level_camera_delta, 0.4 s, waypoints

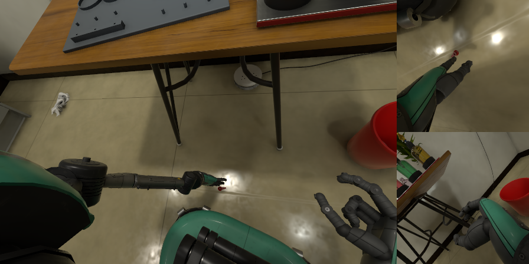R 165 386 28, -55 13 82, 83 0 56, 42, tips 14 19 124, 24 75 125, 6 75 125, -10 40 66, -21 39 60. L -150 814 177, 10 57 82, -32 -76 57, 49, tips 68 -88 87, 34 -146 93, 5 -157 98, -23 -148 93, -49 -122 85. Base. Head 27 39. Camera 961, -21 89 39, 97 23 0

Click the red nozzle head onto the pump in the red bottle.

Rt500500500i500500500m500500500r500500500l501500500 L522513488500523497499t500500500i500500499m500500499r501500500l499498496 B500500500
